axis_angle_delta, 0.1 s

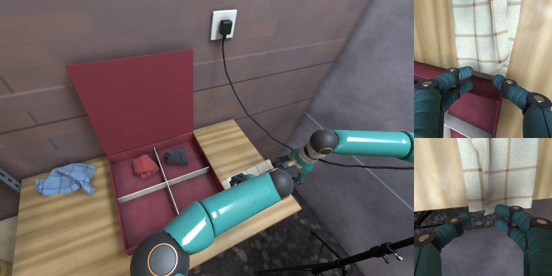R 563 -188 794, 14 0 -99, 99 3 14, 33, tips 0 -26 145, 12 25 147, -12 24 147. L 556 32 813, 38 1 -92, -92 -3 -38, 27, tips 0 23 146, 12 -22 147, -12 -22 147. Base. Camera 337 305 1447, 57 -32 -75, -40 -91 8

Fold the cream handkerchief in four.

right position: 0.0 0.0 0.4; gripper: 3.4; thumb: 0.0 0.0 0.0; index: 0.0 0.1 0.0; middle: 0.0 0.0 0.0
left position: -0.2 -0.1 0.4; rotation: -0.34 0.93 0.13 0.8; gripper: 2.8; thumb: 0.0 0.0 0.0; index: 0.0 0.0 0.0; middle: 0.0 0.0 0.0
base: 0.0 0.0 0.0
